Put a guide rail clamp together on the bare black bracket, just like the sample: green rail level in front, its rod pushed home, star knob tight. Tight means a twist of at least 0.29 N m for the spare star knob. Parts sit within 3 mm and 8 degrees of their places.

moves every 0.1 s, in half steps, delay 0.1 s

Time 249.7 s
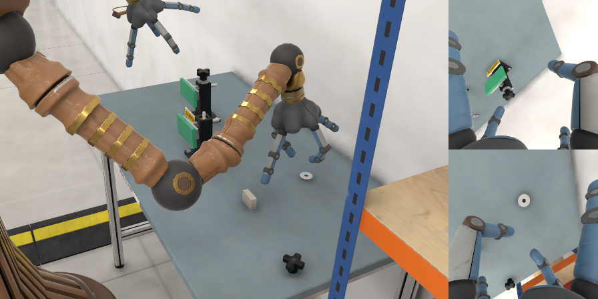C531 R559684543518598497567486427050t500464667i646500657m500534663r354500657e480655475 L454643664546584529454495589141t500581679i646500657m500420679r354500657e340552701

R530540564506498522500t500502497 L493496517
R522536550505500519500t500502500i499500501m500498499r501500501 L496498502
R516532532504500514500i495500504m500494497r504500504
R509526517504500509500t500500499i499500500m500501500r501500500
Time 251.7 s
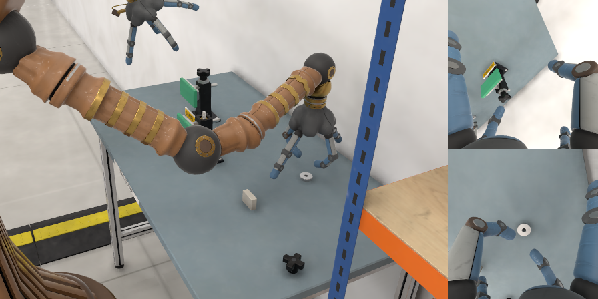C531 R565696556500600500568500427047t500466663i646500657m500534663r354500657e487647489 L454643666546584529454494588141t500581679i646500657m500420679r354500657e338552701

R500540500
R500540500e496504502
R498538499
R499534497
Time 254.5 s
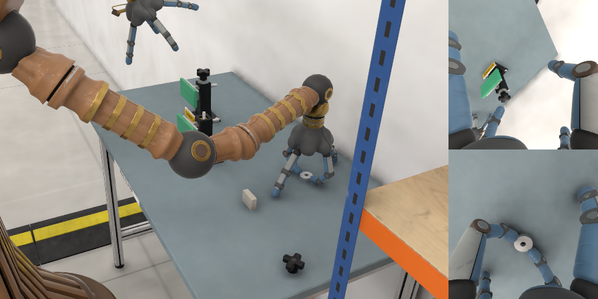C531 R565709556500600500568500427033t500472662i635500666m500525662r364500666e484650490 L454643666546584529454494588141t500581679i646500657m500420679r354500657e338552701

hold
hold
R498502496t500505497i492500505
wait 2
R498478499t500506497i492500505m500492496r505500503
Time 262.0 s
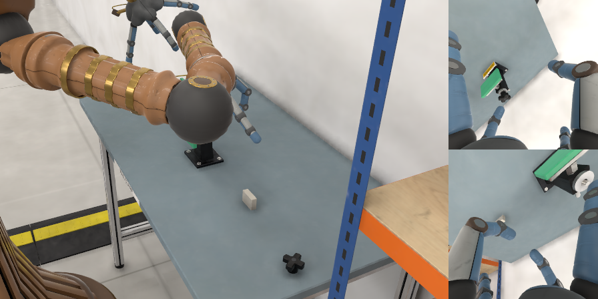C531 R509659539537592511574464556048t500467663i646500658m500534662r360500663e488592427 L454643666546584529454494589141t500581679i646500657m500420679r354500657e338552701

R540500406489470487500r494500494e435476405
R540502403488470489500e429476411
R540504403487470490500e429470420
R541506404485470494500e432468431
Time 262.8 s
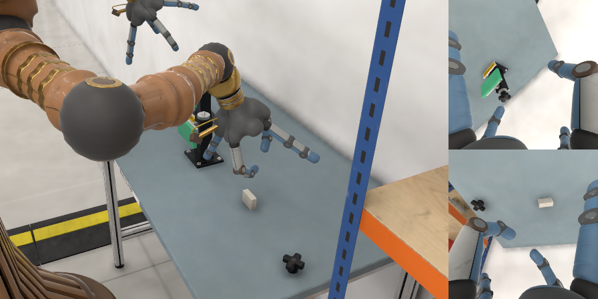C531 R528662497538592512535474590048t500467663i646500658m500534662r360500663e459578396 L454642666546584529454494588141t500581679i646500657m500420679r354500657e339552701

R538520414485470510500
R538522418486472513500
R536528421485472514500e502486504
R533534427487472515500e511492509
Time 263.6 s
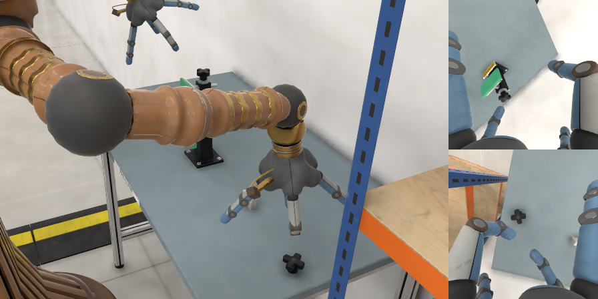C531 R542679465510599504495496600048t500467663i646500658m500534662r360500663e460578396 L454643666546584529454494588141t500581679i646500657m500420679r354500657e339552701

R510552478494480515500e539524529
R504544489494484510500e533518526
R500532496495488509500
R498514499
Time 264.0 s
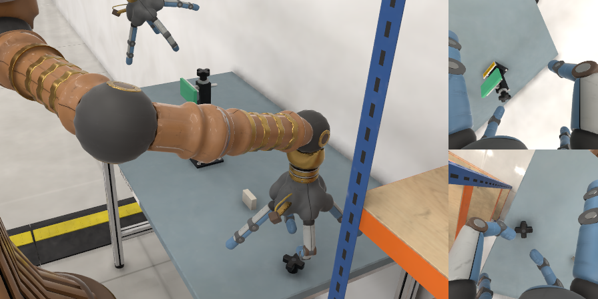C531 R544690461500600501482499598048t500467663i646500658m500534662r360500663e466583401 L454642666546584530454494588141t500581679i646500657m500420679r354500657e338552701

R496504502
hold
hold
hold
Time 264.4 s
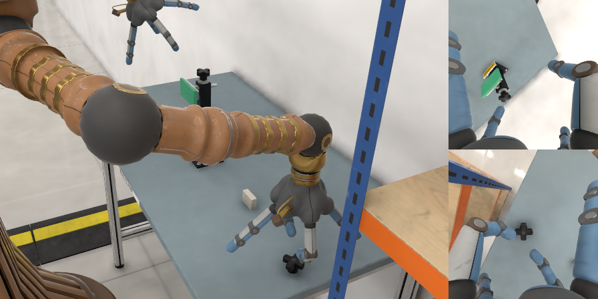C531 R544691462500600501481499598048t500467663i646500658m500534662r360500663e466584401 L454643666546584530454494588141t500581679i646500657m500420679r354500657e338552701

hold
R496498502
hold
R496496502
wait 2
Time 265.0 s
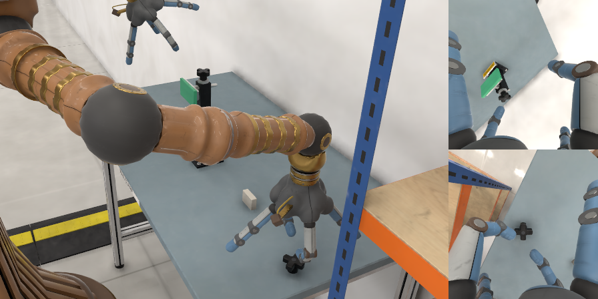C531 R544690462500600501481499598048t500467663i646500658m500534662r360500663e466584401 L454643666546584529454494588141t500581679i646500657m500420679r354500657e338552701

hold
Rt500497502i498500501m500503503r496500496
Rt500481512i490500508m500519513r504500503
Rt500456518i478500515m500546519r517500510
Rt500443513i471500517m500561513r525500513
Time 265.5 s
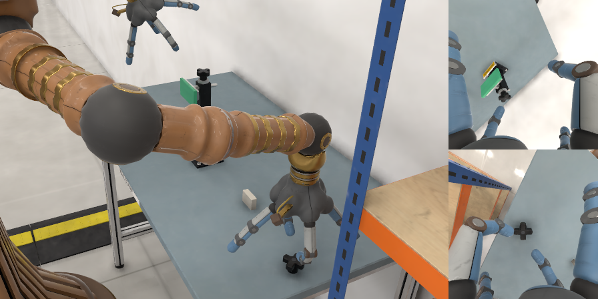C531 R544690462500600501481499598089t500445676i636500666m500554676r367500668e466584401 L454643666546584529454494588141t500581679i646500657m500420679r354500657e338552701

Rt500448503i474500513m500554503r522500510
Rt500469498m500533497r513500505
Rt500484497
hold
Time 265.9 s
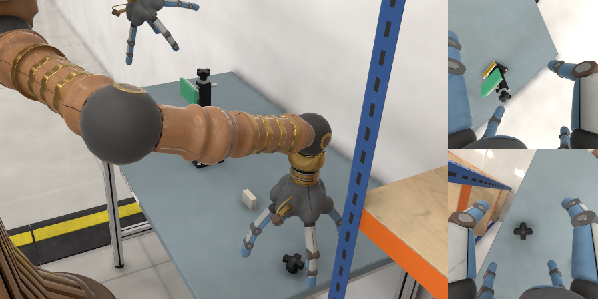C531 R544690462500600501481499598195t500393680i611500678m500608680r389500678e466584401 L454643666546584529454494588141t500581679i646500657m500420679r354500657e338552701

hold
hold
R499516502t500503500i498500500m500499499r502500500
R499532502498498499500t500510500i492500500m500494499r507500500
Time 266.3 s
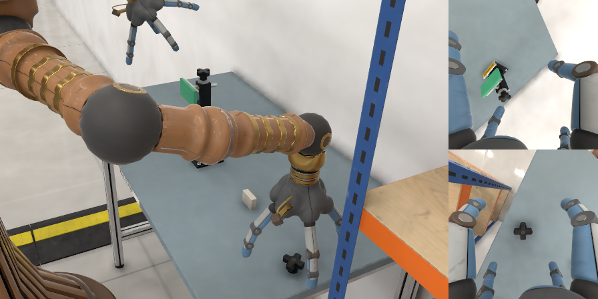C531 R544693462500600501481499598195t500392679i608500679m500608679r391500679e466585401 L454643666546584529454494588141t500581679i646500657m500420679r354500657e338552701

R500538500t500512500i488500500m500489499r512500500
R500536500t500510500i488500500m500488500r512500500
R497530501t500507500i488500500m500488500r512500500
R497520501t500505500i488500500m500488500r512500500
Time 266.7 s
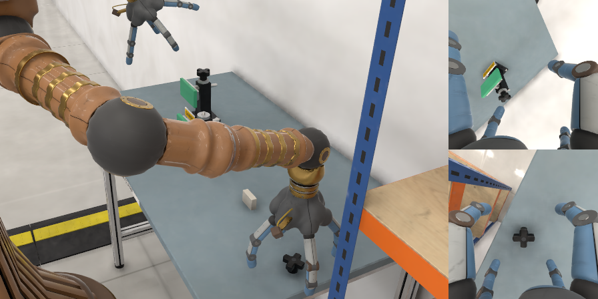C531 R544700462500600500480500598170t500405679i594500679m500595679r405500679e467590402 L454643666546584529454494588141t500581679i646500657m500420679r354500657e338552701

R497510501t500505500i488500500m500488500r512500500e506502506
Rt500506500i488500500m500488500r512500500
Rt500507500i488500500m500488500r512500500
Rt500508500i488500500m500488500r512500500
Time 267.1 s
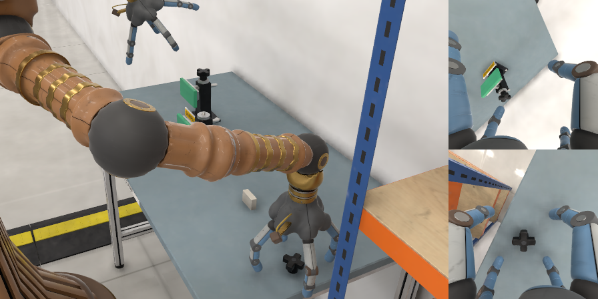C531 R544702462500600500480500598148t500412679i579500679m500580679r420500679e468590403 L454643666546584529454494588141t500581679i646500657m500420679r354500657e338552701

Rt500509500i488500500m500488500r512500500
Rt500509500i488500500m500488500r512500500
Rt500510500i488500500m500488500r512500500
Rt500510500i488500500m500488500r512500500
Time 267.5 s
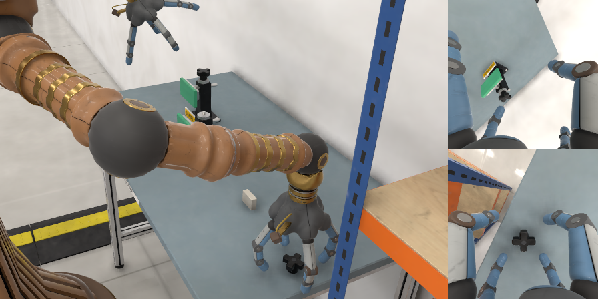C531 R544702462500600500480500598121t500424679i565500679m500565679r435500679e468590403 L454643666546584529454494588141t500581679i646500657m500420679r354500657e338552701

Rt500510500i488500500m500488500r512500500
Rt500512500i488500500m500488500r512500500
Rt500512500i488500500m500488500r512500500
Rt500512500i488500500m500488500r512500500
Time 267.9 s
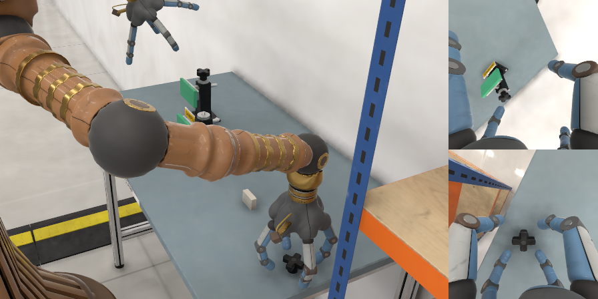C531 R544702462500600500480500598092t500439679i550500679m500551679r449500679e468590403 L454643666546584529454494588141t500581679i646500657m500420679r354500657e338552701

Rt500512500i488500500m500488500r512500500
Rt500513500i495500500m500490500r506500500
Rt500513500i495500500m500495500r506500500
Rt500513500i496500500m500496500r504500500
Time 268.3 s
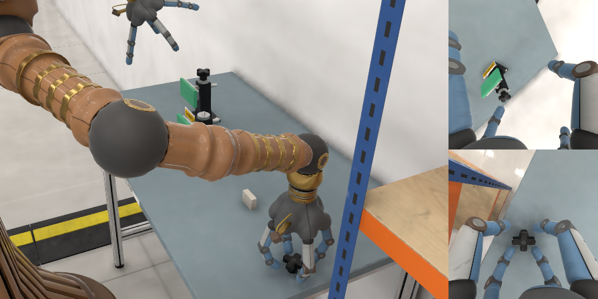C531 R544702462500600500480500598062t500457679i540500679m500538679r461500679e468590403 L454643666546584529454494588141t500581679i646500657m500420679r354500657e338552701

Rt500504498i491500497m500492497r509500497
Rt500501500i499500500m500499500r502500500
Rt500505500i495500500m500495500r505500500
Rt500510500i492500501m500492501r509500501
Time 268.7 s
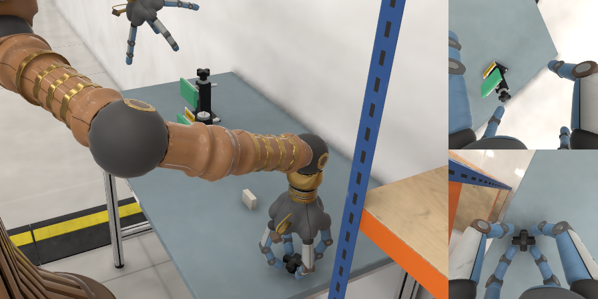C531 R544702462500600500480500598050t500463679i534500679m500534678r466500679e468590403 L454643666546584529454494588141t500581679i646500657m500420679r354500657e338552701

Rt500512500i489500500m500489500r511500500
Rt500511500i488500500m500488500r512500500
Rt500511500i488500500m500488500r512500500
Rt500511500i495500500m500495500r505500500
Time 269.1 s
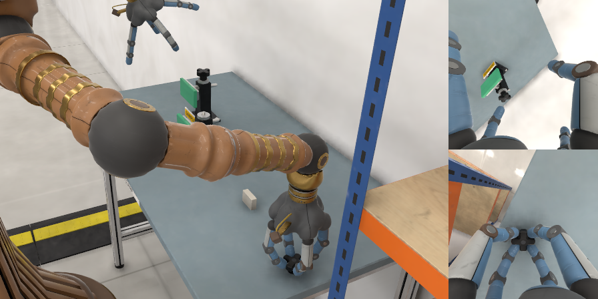C531 R544702462500600500480500598027t500476680i523500680m500523680r477500681e468590403 L454643666546584529454494588141t500581679i646500657m500420679r354500657e338552701

Rt500505497i490500494m500490494r510501494
Rt500513491i477500485m500477485r523500485
Rt500518486i470500479m500469478r531500478
Rt500520487i469501479m500469479r532501478
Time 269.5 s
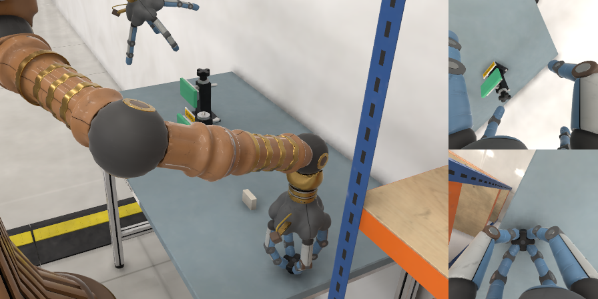C531 R544702462500600500480500598023t500478678i522499678m500521678r479499678e468590403 L454643666546584529454494588141t500581679i646500657m500420679r354500657e338552701

R497480501
R496456502
R492432514500490500500
R483418529500478500500e500454500
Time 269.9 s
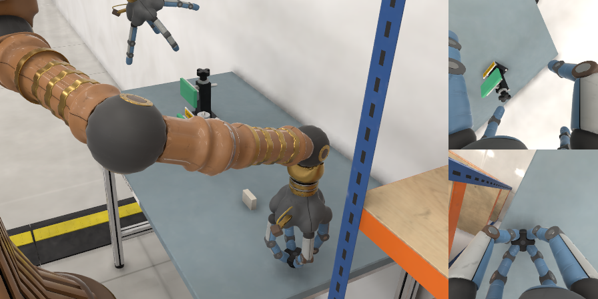C531 R543691464500600500475500597023t500478677i521499678m500521678r479499678e467586402 L454643666546584530454494588141t500581679i646500657m500420679r354500657e338552701

R475418548500472500500e508448509
R470428561500468500500e513458514
R464438574501468503500e519470520
R463444580501468503500e523466525
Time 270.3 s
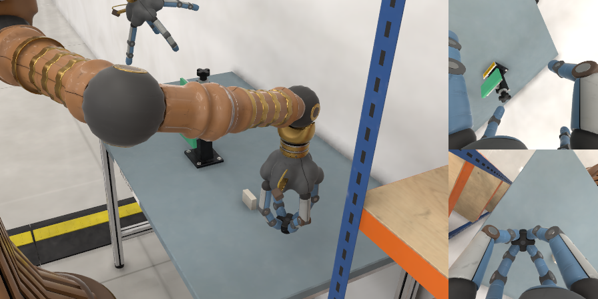C531 R538677476500600500456500590023t500478677i521499678m500521678r479499678e468576404 L454642666546584530454494588141t500581679i646500657m500420679r354500657e339552701

R461452584500468500500
R460456585500468500500
R458460584501470503500t500517490i473501483m500473483r529501482e534484538
R457464586501470503500t500519488i470501480m499470480r531501479e534480541
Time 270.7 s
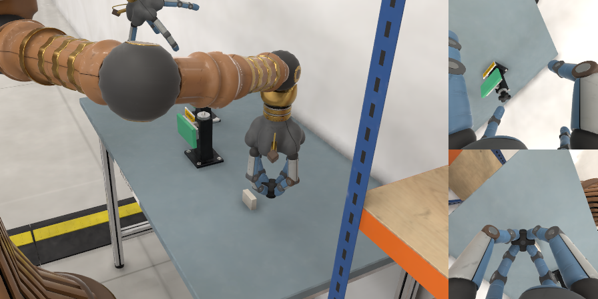C531 R528667497500600500433500574023t500478677i521499678m500521678r479499678e474570410 L454643666546584530454494588141t500581679i646500657m500420679r354500657e339552701

R458466589502468501500e538484547
R458466589500468500500t500513492i478502487m499478487r523501486e538488547
R456468588500468500500e539490552
R456472588502470501500t500513493i479501487m500479487e540494558
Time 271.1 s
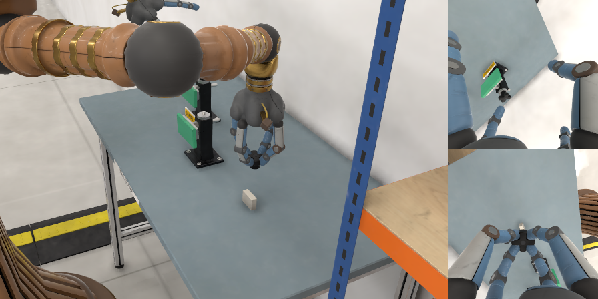C531 R520661514500600500419501558023t500478677i521500678m500521678r479499678e482566420 L454643666546584530454494588141t500581679i646500657m500420679r354500657e339552701

R458474589502470501500r523502486e540494562
R458476589502468501500e540494567
R455476590500468500500e540494571
R455476590500470500500e539496576
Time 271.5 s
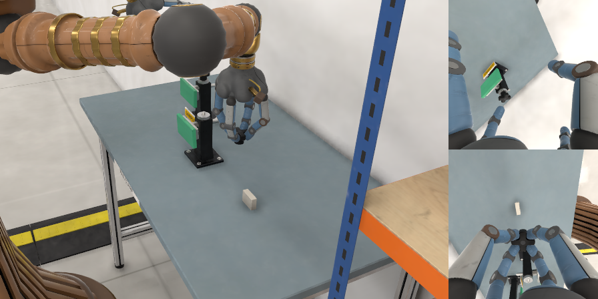C531 R511656534500600500407500537023t500478677i522499678m500521678r479499678e490563434 L454643666546584530454494588141t500581679i646500657m500420679r354500657e338552701

R455478590502470501500e537502577
R457480591502468501500e535504580
R457482591502468501500e532500585
R456484588500470500500e529500590
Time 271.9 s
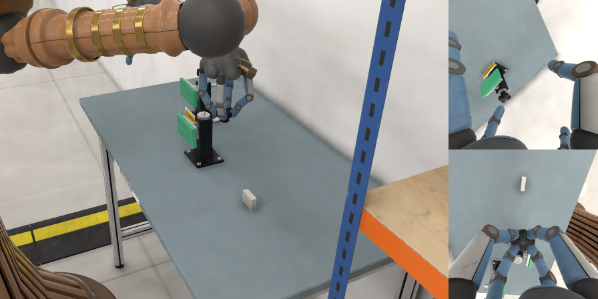C531 R502651555500600500401500514023t500478677i522499678m500521678r479499678e497563452 L454643666546584530454494588141t500581679i646500657m500420679r354500657e338552701

R456486588500470500500e526504591
R456490588502470501500e522508591
R462494578502472501500e516508585
R468500564503476499500i478502487m499478487r524502486
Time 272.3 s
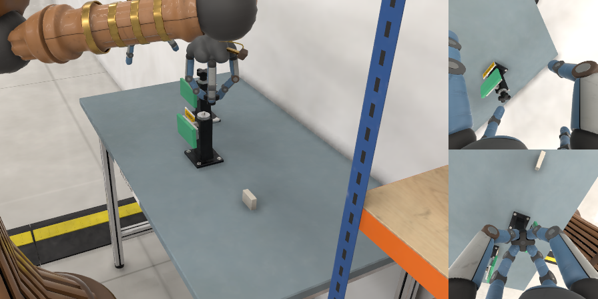C531 R493650574499600499400499491023t500478677i522499678m500521678r479499678e502563472 L454643666546584529454494588141t500581679i646500657m500420679r354500657e338552701

R475506548503482499500
R483512529502488501500
R492510514502494501500i479502488m499479487r523502486
hold
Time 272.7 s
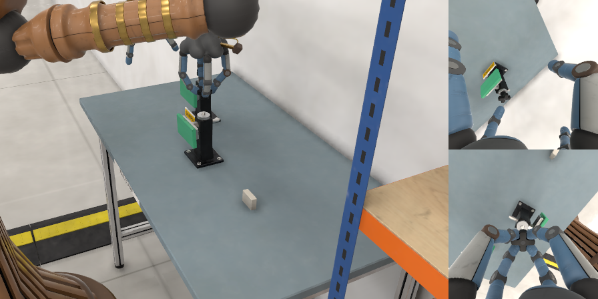C531 R489652582499600500402499481023t500478677i522500678m500521678r479499678e503566480 L454643667546584529454494588141t500581679i646500657m500420679r354500657e338552701

R499500497501500498500
hold
hold
hold
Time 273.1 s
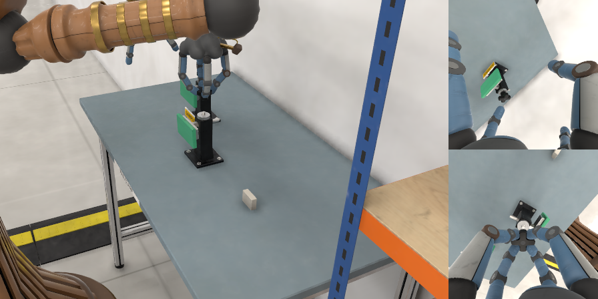C531 R489652582500600500402500481023t500478677i522500678m500521678r479499678e503566480 L454643666546584529454494588141t500581679i646500657m500420679r354500657e338552701

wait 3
R499498495
R500500493
hold
hold
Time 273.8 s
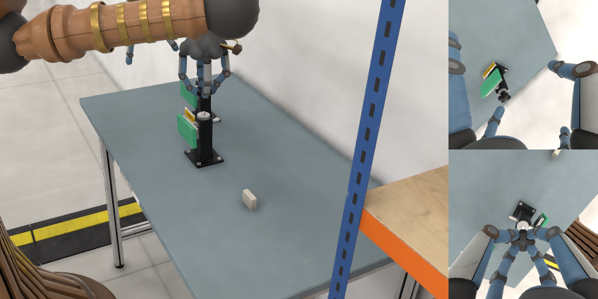C531 R489652582500600500402500481023t500478677i522500678m500521678r479499678e503566479 L454643666546584529454494588141t500581679i646500657m500420679r354500657e338552701

hold
R498504496
R498512496
R500514496
R502516497e501506505
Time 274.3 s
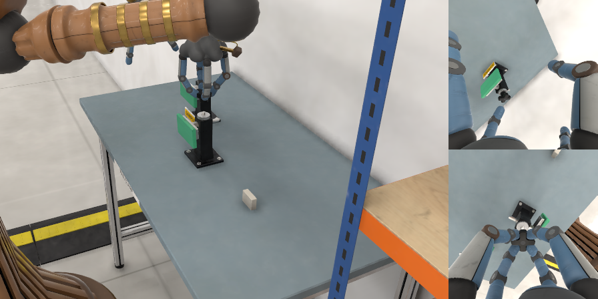C531 R489654582500600500402500481023t500478677i522500678m500521678r479499678e503567479 L454643666546584529454494588141t500581679i646500657m500420679r354500657e338552701

R500526496e501508505
R499534497
R499528497
R499516497
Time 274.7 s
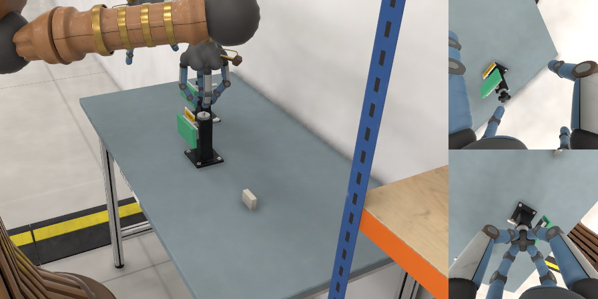C531 R489661582500600500402500481023t500478677i522500678m500521678r479500678e504570480 L454643666546584529454494588141t500581679i646500657m500420679r354500657e338552701

R498510496m498479488
R498506496i479503488
R499506497
R499506497500506500500i479502488
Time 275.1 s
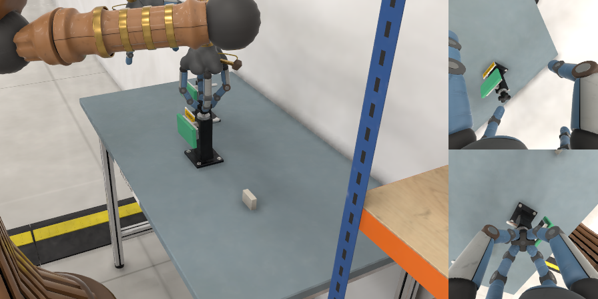C531 R489663581500600500402500481023t500478677i521500678m500521678r479500678e504571480 L453643666546584529454494588141t500581679i646500657m500420679r354500657e338552701

R499506497500540500500t500515492i476502486m498475485r527502484
R499506497500576500500t500518490i472502483m498471482r530502480e499496509
R499506497500592500500t500519489i470502481m498469480r532502478
R499506497500596500500e500498504
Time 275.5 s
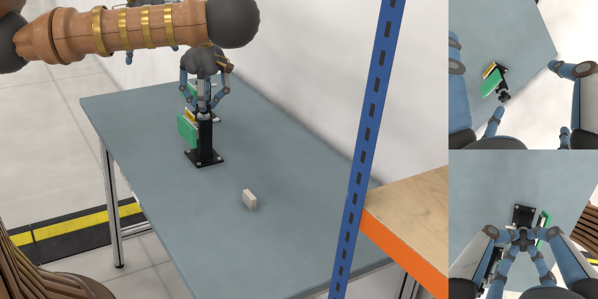C531 R489663582500600500404500528022t500478677i521500677m500521678r479500678e504570480 L453643666546584529454494588141t500581679i646500657m500420679r354500657e338552701

R499506497500596500500r532502479
R499506497500596500500m498470480e499496509
R499506497500594500500
R499502497500594500500e500494504
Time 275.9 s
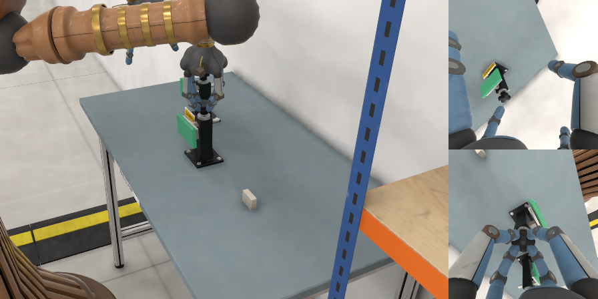C531 R489664582500600500447500585022t500479677i521500677m500521677r479500678e504569481 L454643667546584529454494588141t500581679i646500657m500420679r354500657e338552701

R499498495500594500500
R499498495500594500500e499492506
R500498496500596500500
R500498496500596500500e499490506
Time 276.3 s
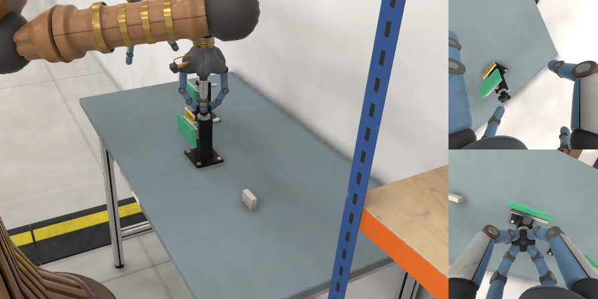C531 R489664582500600500517500599022t500479677i521500677m500521677r479500678e503567481 L453643667546584529454494588141t500581679i646500657m500420679r354500657e338552701

R500498496500594500500
R500498496500594500500e499490506
R500498496500594500500
R500498496500594500500e498488508
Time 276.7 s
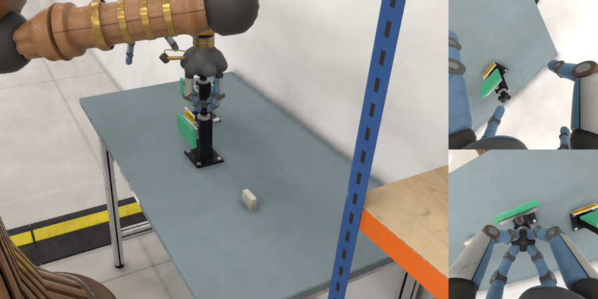C531 R489664582500600500578500563022t500479677i521500677m500521678r479500678e503565482 L454643667546584529454494588141t500581679i646500657m500420679r354500657e338552701

R500498496500594500500
R500498496500594500500e498488508
R500498496500596500500
R500496496500596500500e497486510
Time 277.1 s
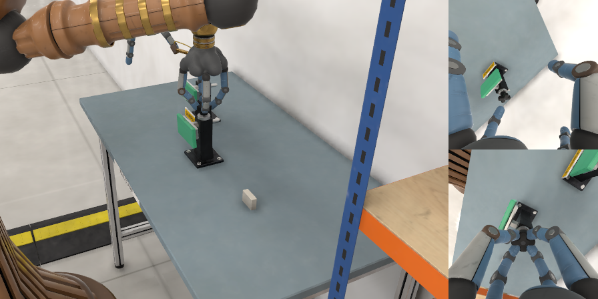C531 R489664582500600500599500486022t500479677i521500677m500521678r479500678e502562483 L454643667546584529454494588141t500581679i646500657m500420679r354500657e338552701

R500496496500594500500
R500498496500594500500e497486510
R500496496500588500500
R500496496498554499500
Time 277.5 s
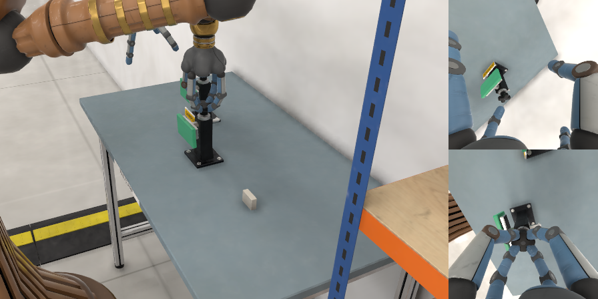C531 R489664582500600500570500428022t500479677i521500677m500521678r479500678e502558484 L454643667546584529454494588141t500581679i646500657m500420679r354500657e338552701

R500496496498518499500
hold
hold
Ri470503481m497469480 Lt500502501i498500502m500498501r501500502
Lt500509502i490500508m500491501r510500508
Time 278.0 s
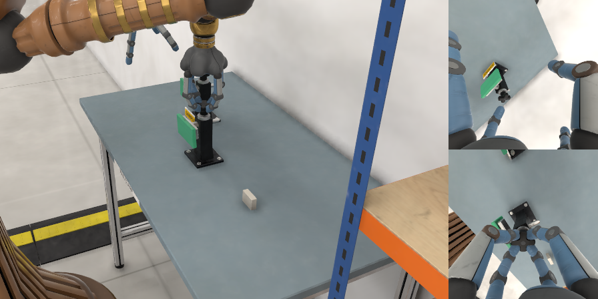C531 R489664582500600500567500426022t500479677i521500677m500521678r479500678e502558484 L454643667546584529454494588142t500581679i646500657m500419679r354500657e338552701

Lt500516502i477500516m500481501r523500516
Lt500520500i471500517m500477499r531500518
Lt500517499i474500513m500480498r526500513
Lt500511499
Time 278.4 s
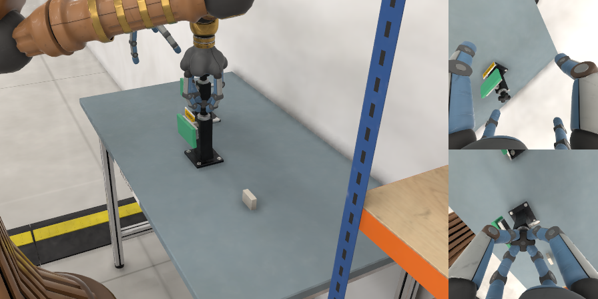C531 R489664582500600500567500426022t500479677i521500677m500521678r479500678e502558484 L454643667546584529454494588189t500604680i617500676m500395679r384500676e338552701

Lt500507499
Lt500504499
Lt500501499
R499498497500500500500
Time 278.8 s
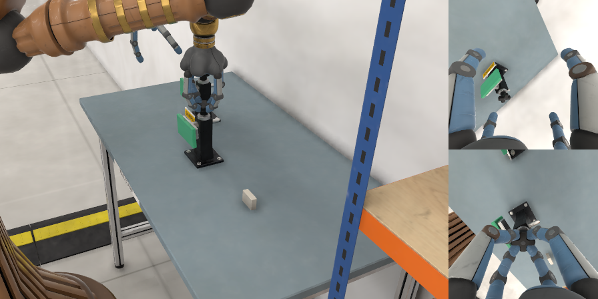C531 R489664582500600500567500426022t500479677i521500677m500521678r479500678e502558484 L454643667546584529454494588195t500610679i610500679m500390679r390500678e338552701

hold
hold
hold
R499498497
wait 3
Rt500513493i479502488m498477487r523502486 L493508475502506504500t500496500i496500500m500504500r504500500
